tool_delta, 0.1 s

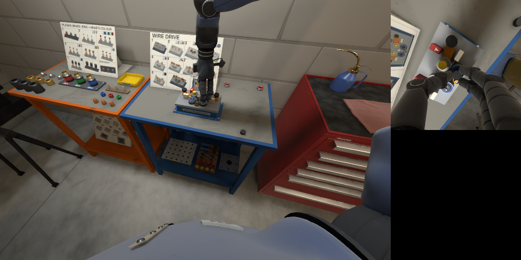R 37 419 563, -1 100 0, 22 0 -97, 12, tips 0 -17 177, 15 17 179, -15 17 178. Base. Camera 536, 0 77 63, 100 0 0

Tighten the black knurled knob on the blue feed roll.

R501500501500501550496t500502500i500500500m500498499 B500500500
